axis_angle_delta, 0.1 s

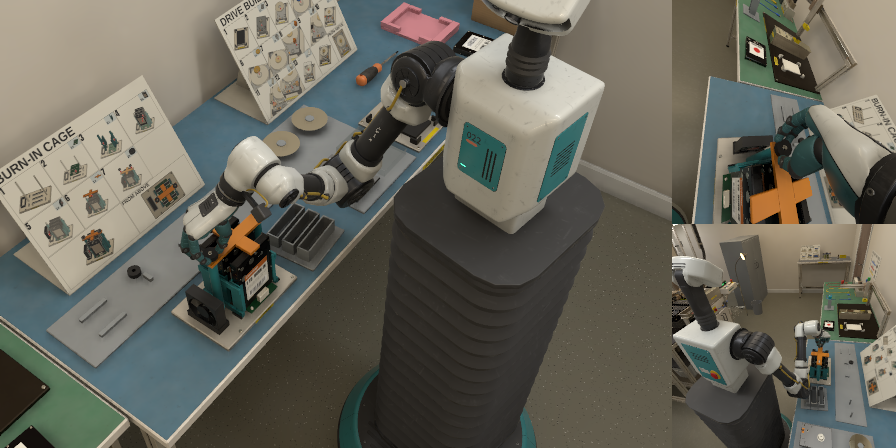R 422 -330 1054, 0 0 -100, 92 -39 0, 17, tips 5 30 123, 25 58 124, 5 66 125, -10 43 56, -22 42 51. Base. Camera 893 483 2154, -47 -48 -74, -71 70 1

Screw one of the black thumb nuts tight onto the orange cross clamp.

position: 0.0 -0.4 0.1; rotation: -0.54 -0.01 0.84 1.2; gripper: 0.2; thumb: 1.3 1.8 -0.5; index: -0.2 -0.6 -0.2; middle: 0.0 -1.0 -0.4; ring: 0.0 0.0 0.0; little: 0.0 0.0 0.0
base: 0.0 0.0 0.0
